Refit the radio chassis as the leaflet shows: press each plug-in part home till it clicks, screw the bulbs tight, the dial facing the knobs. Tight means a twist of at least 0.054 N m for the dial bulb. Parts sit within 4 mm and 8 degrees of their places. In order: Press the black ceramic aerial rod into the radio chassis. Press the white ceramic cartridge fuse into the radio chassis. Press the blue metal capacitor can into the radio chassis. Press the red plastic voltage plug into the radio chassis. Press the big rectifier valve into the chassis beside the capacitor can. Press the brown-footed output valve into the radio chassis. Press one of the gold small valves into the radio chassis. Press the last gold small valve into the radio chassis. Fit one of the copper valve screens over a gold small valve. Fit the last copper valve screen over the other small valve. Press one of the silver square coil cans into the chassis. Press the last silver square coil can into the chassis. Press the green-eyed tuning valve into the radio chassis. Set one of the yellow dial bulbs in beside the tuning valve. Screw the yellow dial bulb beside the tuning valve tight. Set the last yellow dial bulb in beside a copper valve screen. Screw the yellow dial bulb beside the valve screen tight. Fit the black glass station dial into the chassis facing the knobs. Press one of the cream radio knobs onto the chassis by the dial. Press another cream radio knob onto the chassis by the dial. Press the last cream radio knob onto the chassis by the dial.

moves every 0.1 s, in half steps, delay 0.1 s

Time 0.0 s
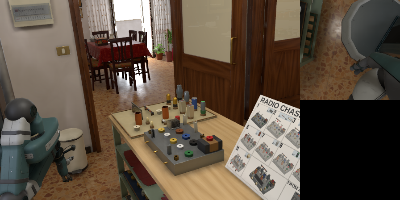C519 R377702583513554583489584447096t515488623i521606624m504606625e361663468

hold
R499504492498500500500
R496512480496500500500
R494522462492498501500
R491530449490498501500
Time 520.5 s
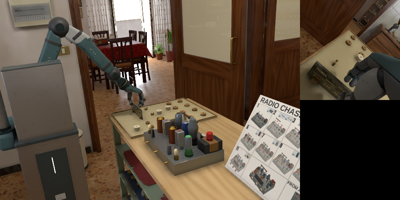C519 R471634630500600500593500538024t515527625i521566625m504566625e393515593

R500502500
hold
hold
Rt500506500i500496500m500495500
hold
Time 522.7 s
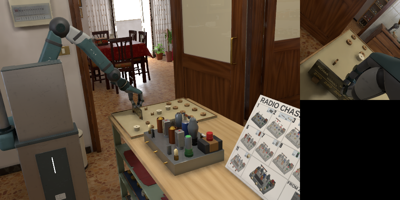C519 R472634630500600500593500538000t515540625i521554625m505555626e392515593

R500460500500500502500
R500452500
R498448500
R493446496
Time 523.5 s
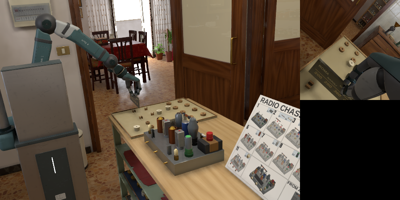C519 R468614628500600500593500538000t515540625i521555625m504555626e376509586

R461472484
R463484485
R468494486
R476498488
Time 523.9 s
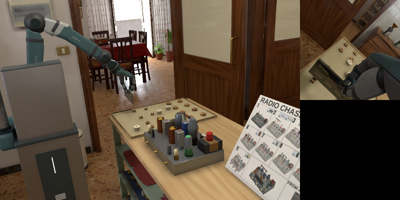C519 R460609625500600500593500538000t515540625i521555625m504555626e367507582

R483498492
hold
R498500500
hold
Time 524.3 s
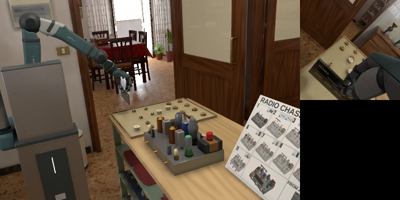C519 R458609624499600500593501538000t515540625i521555625m504555626e365507581

hold
R500500500500500500500 B499500500
B494500500
B486500500
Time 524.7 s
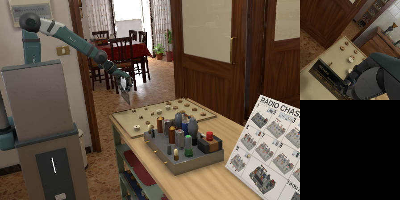C519 R458609623499600500593501538000t515540625i521555625m504555626e365507581

B476500500
B468500499
R500498498 B460500499
B453500500
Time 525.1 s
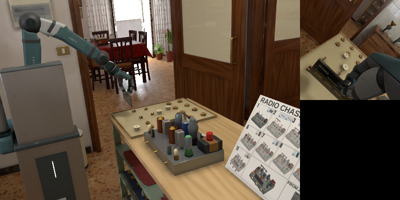C519 R463609611499600500593501538000t515540625i521555625m504555626e370507568

B447500500
B442500499
Rt503519493i499489496m500491496 B437500499
B433500499
